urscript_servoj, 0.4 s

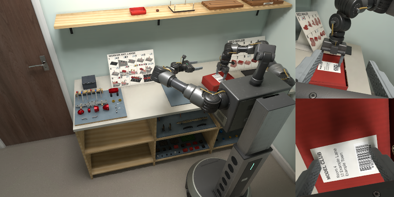R joints 99 22 -114 75 -71 11 49, 622 -231 897, 4 0 -100, -100 -9 -4, 88. L joints 96 34 -124 89 30 36 -85, 590 40 1089, -1 -100 -5, -100 1 0, 80. Torso joints 715. Base. Camera -689 886 2037, 71 -23 -66, -31 -95 0
servoj([1.7237, 0.3782, -1.9847, 1.3063, -1.2335, 0.1967, 0.8526]) # right
rq_move(50) # right
servoj([1.6681, 0.5934, -2.1579, 1.5490, 0.5303, 0.6283, -1.4920]) # left
rq_move(70) # left
set_torso([0.715])
set_base([0.000, 0.000, 0.0000])

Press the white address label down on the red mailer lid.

servoj([1.7239, 0.3970, -1.9951, 1.2930, -1.2364, 0.2042, 0.8194]) # right
set_base([0.000, 0.000, -0.0004])
